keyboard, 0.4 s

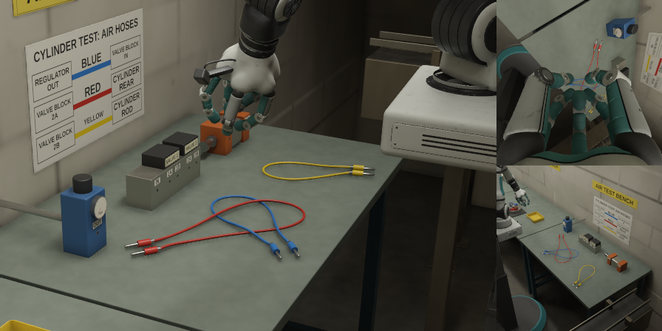R -11 445 1320, -22 91 35, 26 -29 92, 24, tips 0 -28 146, 27 -9 147, 8 12 146, 11 -15 109, -13 -4 146. Base. Camera 826, 1 37 93, 100 -3 0

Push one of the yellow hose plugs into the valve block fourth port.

> a2 f2 w10 k2 e3 z2 ring 0 0 -9
